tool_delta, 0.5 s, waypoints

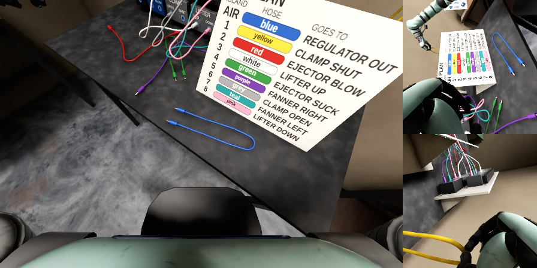R 485 96 396, 27 85 46, -82 -5 58, 0, tips 14 31 91, 16 44 92, 5 38 53. L -289 118 292, 1 91 42, -100 0 0, 12, tips 14 -22 90, 14 -57 91, 6 -36 62. Base. Head 0 52. Camera 400, 0 91 41, 100 0 0

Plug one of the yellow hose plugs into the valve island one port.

R499500497500500500501t501509495i502491494m500500500 L499500498500500500501t500500500i500500500m500500500 B500500500
